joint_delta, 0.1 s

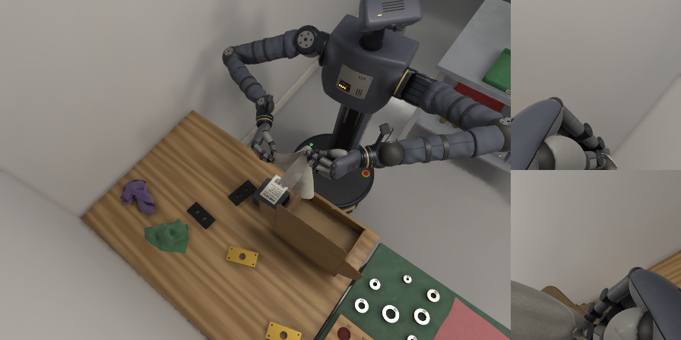R joints 49 60 -60 130 2 -33 150, 534 -90 321, 35 92 -17, 94 -34 7, 0, tips 15 43 124, 21 55 126, 3 48 126, -13 47 122, -28 49 109. L joints 134 52 -124 114 150 8 40, 555 54 525, 10 -98 -17, -98 -7 -20, 0, tips 13 -45 125, 21 -51 126, 5 -50 126, -12 -47 122, -28 -48 109. Torso joints 730. Base. Camera 1016 226 1386, -34 -29 -89, -56 82 -5

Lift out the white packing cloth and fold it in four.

R470511518516478493524500t501506496i499499498m502505499r499511501l498510501 L502500499501501500500500t505472488i498518492m500509496r500499500l500500500
